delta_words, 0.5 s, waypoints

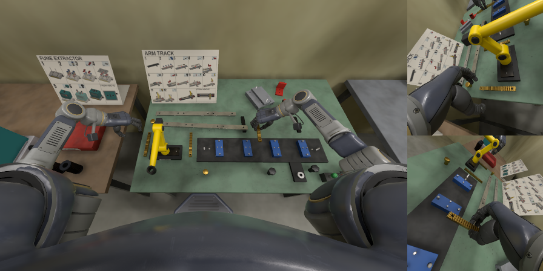R 288 653 388, 0 100 1, -100 0 7, 11, tips 15 33 124, 23 59 126, 6 60 124, -10 43 56, -22 42 51. L -351 613 345, 0 100 0, -87 0 -50, 62, tips 15 -8 124, 24 -85 125, 7 -85 125, -10 -40 66, -21 -39 59. Base. Head 0 62. Camera 746, 0 88 47, 100 0 0

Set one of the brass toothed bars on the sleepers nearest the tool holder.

R right 67 near 34 cw 34 tipleft 2 close 11t502513496i499492497m500496498r500499500l500500500 L near 1 tipaway 0 open 1t500500500i500500500m500500500r500500500l500500500 B500500500 E500500
